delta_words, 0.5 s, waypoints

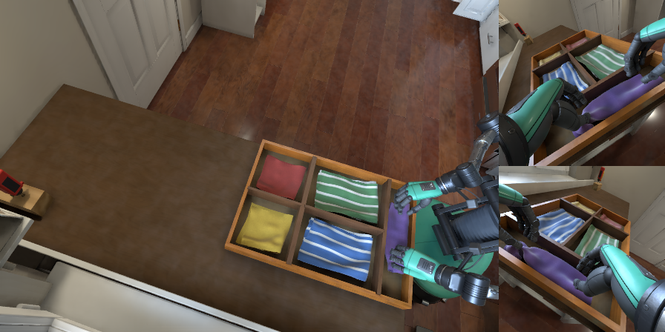R 612 961 358, -12 94 -31, -99 -7 14, 18, tips 15 30 124, 21 64 125, 4 63 125, -13 64 121, -28 66 109. L 565 959 210, 8 94 32, 89 8 -45, 19, tips 15 -30 124, 21 -64 125, 4 -64 126, -13 -64 122, -28 -66 109. Base. Camera 1764, 6 88 47, 100 -7 0

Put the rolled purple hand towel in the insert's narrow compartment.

R right 9 up 33 near 3 open 1t500500500i500500500m500500500r500500500l500500500 L right 10 up 33 near 3 open 1t500501500i500500500m500500500r500500500l500500500
